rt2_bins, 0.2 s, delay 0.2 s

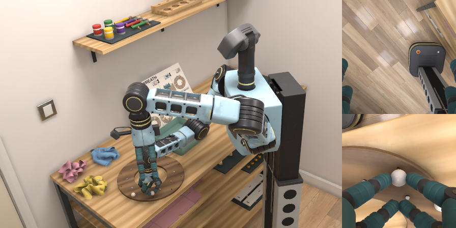R 487 -37 53, 6 -13 -99, 89 45 0, 14, tips 18 -15 131, 19 15 131, -19 7 130, -19 -7 131. L 452 358 524, 0 0 -100, 0 -100 0, 112, tips 19 66 131, 19 -66 131, -19 -66 131, -19 66 131. Base. Camera 396 1271 1242, -3 -85 -53, -99 10 -10

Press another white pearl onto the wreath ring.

0 127 128 124 128 128 128 254 128 128 128 128 128 128 128 128 128 128 128 128 128 128 128 128 128 128 0 128 128 128 128 128 128 128 128 128 128 128 128 128 128 128
